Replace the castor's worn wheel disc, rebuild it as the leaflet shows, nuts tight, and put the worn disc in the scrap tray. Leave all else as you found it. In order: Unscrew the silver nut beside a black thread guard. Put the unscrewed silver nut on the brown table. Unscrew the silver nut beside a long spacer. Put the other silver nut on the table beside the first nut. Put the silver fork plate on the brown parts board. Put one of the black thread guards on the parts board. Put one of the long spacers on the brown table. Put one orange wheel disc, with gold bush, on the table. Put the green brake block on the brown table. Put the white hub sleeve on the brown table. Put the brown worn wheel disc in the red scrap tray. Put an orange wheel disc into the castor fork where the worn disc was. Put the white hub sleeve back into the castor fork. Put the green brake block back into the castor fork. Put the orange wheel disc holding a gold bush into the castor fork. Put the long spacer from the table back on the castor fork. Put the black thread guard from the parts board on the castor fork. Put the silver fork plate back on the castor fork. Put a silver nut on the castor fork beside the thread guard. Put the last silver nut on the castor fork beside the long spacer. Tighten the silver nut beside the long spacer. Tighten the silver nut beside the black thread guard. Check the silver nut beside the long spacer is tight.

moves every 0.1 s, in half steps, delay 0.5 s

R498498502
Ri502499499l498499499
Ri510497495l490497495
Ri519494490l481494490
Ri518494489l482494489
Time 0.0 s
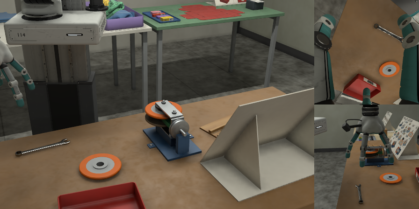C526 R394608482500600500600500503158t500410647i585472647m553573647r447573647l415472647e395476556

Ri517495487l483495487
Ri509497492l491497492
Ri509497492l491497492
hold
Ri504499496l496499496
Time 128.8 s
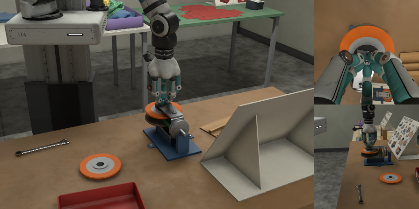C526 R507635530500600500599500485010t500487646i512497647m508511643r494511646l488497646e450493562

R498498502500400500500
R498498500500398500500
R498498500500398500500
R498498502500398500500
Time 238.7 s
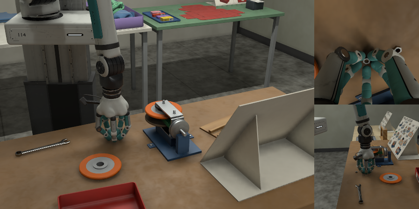C526 R466664519500600500591500542021t500481646i517494646m511514647r489515646l482494646e445504542

hold
R500492502
R500484502t500498500i502499500m501502500r499502500l498499500
R498470502t500494500i505498500m503504500r497504500l495498500
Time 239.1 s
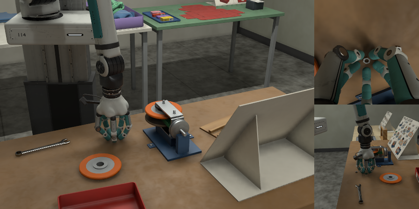C526 R466663519500600500591500542028t500478646i521493646m513518647r487518646l479493646e445503542

R498458500t500498500i502500500m501501500r499501500l498500500
R496444499t500497500i504499500m502503500r498503500l496499500
R496430499i502499500l498499500
R500418502t500495500i505498500m504505500r497505500l495498500
R504412503t500498500i502499500m501502500r499502500l498499500
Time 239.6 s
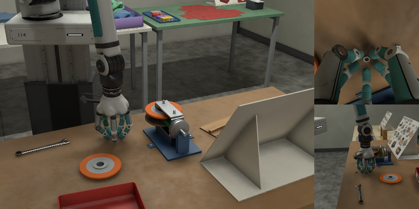C526 R466661519500600500591500542031t500476646i522493646m514519647r486519646l478493646e444501543

R509418507t500496500i504499500m503503500r497503500l496499500
R514430512t500498500i502500500m501502500r499501500l498500500
R516446514t500495500i505499500m503504500r497504500l495499500
R514460512t500498500i502499500m501502500r499502500l498499500
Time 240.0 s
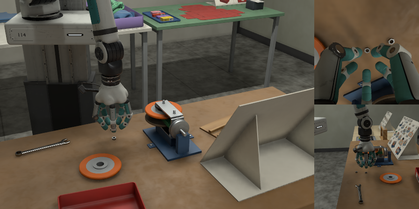C526 R466648519500600500591500542039t500472646i526491646m516522647r484522646l474491646e437491550

R509474509t500496500i504498500m503504500r497504500l496498500
R505484505t500494500i506498500m504505500r496506500l494498500
Rt500491500i509497500m506508500r494508500l491497500
Rt500489500i511497500m506509500r494509500l489497500
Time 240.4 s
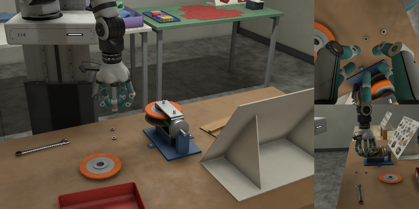C526 R469632520500600499591500542047t500468646i530490646m518525647r482525646l470490646e431482559

Rt500489500i511497500m507509500r493509500l489496500
Rt500489500i511496500m507509500r493509500l489496500
Rt500490500i511496500m507509500r493509500l489497500
hold
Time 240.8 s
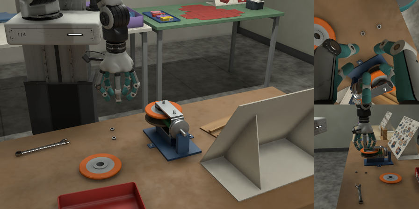C526 R471627522500600500591500542059t500462646i535488646m522530647r478531646l465488646e430480562

Ri504499500l496499500
Rt500496501i507498501m503504501r498504501l493498501
Rt500487503i522493501m507510502r493510502l478493500
Rt500477502i533489498m513518501r486519501l460487495
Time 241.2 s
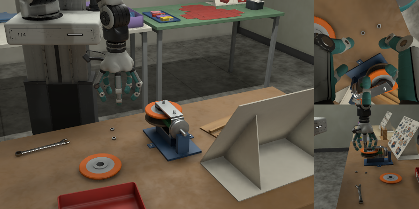C526 R471627522500600500591500542087t500448646i549484647m530541647r470541647l451484647e430480562

Rt500474499i546485485m514519499r486519500l456485487
Rt500483498i532490486m512517498r488517498
Rt500488497i520493488l484495490
Rt500494499i512496491l490497492
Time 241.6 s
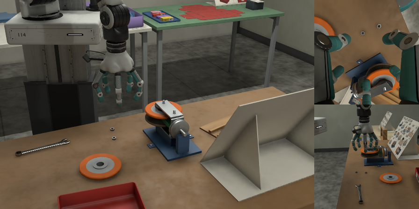C526 R471627522500600500591500542102t500441647i558481647m535548648r465548647l442482647e430480562

Rt500498499i507498495l492498494
Rt500503500i503499497r500500499
R502498500t500506500i501500499m498497500r502497500l498499498
R506496501t500503501m498498501r501498501
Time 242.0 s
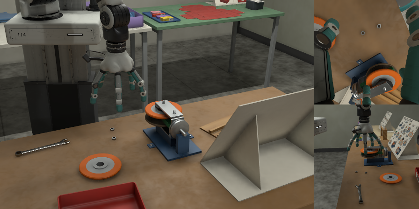C526 R471627522500600500591500542157t500413647i604466636m551570647r449570648l397466637e430480562

R514496500t500500501m500501500r500499500
R520496499t500502500m499499500r502498500
R528496500t500506499m497495499r504495499
R536494501t500509499m495492499r505493499
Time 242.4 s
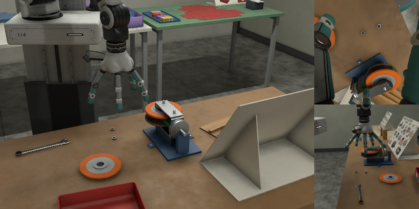C526 R471627522500600500591500542158t500411647i612464630m553573647r448572647l387464629e430480562

R544492500t500510499m495492499r506492499
R554488502t500508500m494492500r506492500
R563486501t500506500m494492500r506492500
R569488498t500505500m494491500r503495500
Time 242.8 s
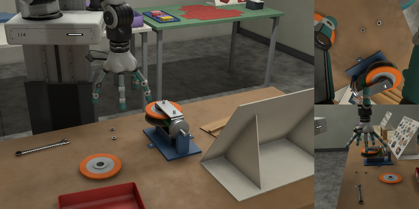C526 R475627521500600500591500542155t500415647i613464629m551570647r450569647l388463629e432481561

R571488498500502498500t500506500m493491500r504494500
R573484498t500507500m494492500r504495500
R567486497t500507500m494492500r505493500
R559492496t500508500m497496500r506492500
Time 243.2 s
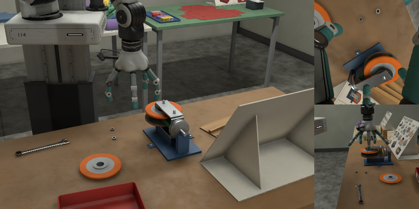C526 R486625521500600500591500542130t500427646i613464629m544560647r458559646l388463629e437484562

R547506497t500508500m496495500r506491500
R538518499t500507500m497496500r506491500
R524526501t500507500m495493500r506491500
R510526501t500508500m494492500r503496500
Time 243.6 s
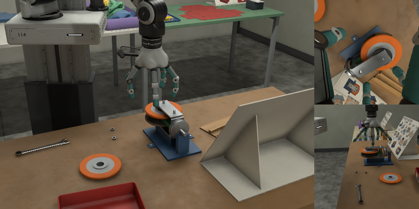C526 R502623520500600500591500541111t500435647i613464629m536549647r462552646l388463629e443488562

R500522502t500510500m494491500r503496500
R498514502t500511500m494492500r503496500
R498506502t500507500m497496500
Rt500505500m498497500r503496500
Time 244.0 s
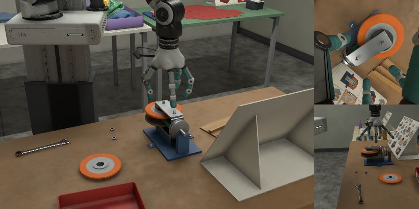C526 R512625519500600500591500541091t500444647i613464629m532543647r470542646l388463629e449493560

Rt500504500r503496500
Rt500501500r501500500
Rr500501500
R497502504t500501500r500500501
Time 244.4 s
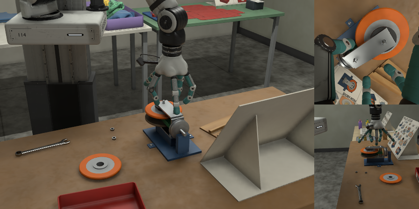C526 R513630519500600500591500541071t500457647i613464629m525534647r473536646l388463629e451495559

R497506504t500504499i499500501m498497499r502497499l501500501
R497512504t500508498i494502505m496495498r504494498l505502505
R498520502t500499500i500500499m500501500r501498500l499500500
R495526503t500497501i502499498m501502501
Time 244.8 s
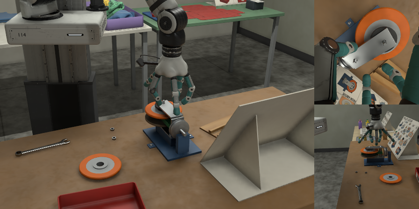C526 R513630519501600500591499541065t500460647i613464629m523532647r476534646l388463629e451495559

R495526503
R498518502
R500512502
hold
